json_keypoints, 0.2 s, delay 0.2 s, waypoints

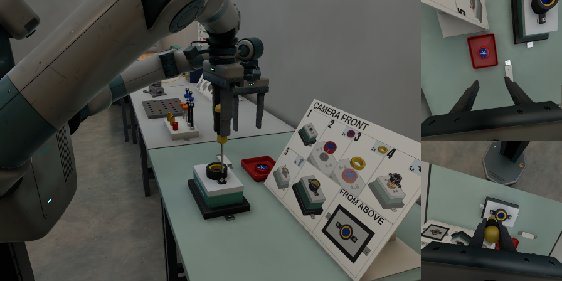R 507 112 231, 0 -1 -100, -38 93 0, 29. L 616 397 137, 0 0 -100, -97 -26 0, 75. Base. Camera 449 -659 511, 3 93 -37, 100 -4 -1
{"right": {"points": [506.6, 112.5, 350.7, 515.9, 89.2, 230.8, 497.4, 134.6, 230.6]}, "left": {"points": [615.6, 396.6, 256.6, 570.0, 384.5, 136.5, 661.7, 409.0, 136.7]}, "base": [0.0, 0.0, 0.000]}

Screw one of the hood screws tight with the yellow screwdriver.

{"right": {"points": [508.3, 110.8, 350.7, 527.3, 108.6, 230.6, 487.9, 112.1, 230.8]}, "left": {"points": [616.0, 396.2, 256.4, 570.1, 384.1, 136.4, 661.7, 408.9, 136.4]}, "base": [0.2, -0.1, 0.000]}
